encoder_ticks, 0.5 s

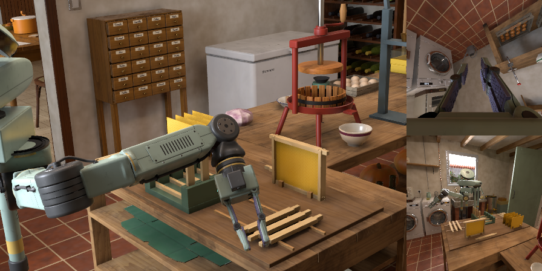R joints 62 107 -82 102 -116 105 -62, 780 -231 1004, 29 -65 -71, 96 19 22, 27. Torso joints 616. Base. Camera 782 -1308 1583, -8 95 -31, 100 7 -5
2750,3266,1110,3206,727,3243,1346,27,616,0,0,2048

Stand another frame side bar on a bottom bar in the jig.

2759,3292,1150,3364,971,3247,1703,27,615,0,0,2048
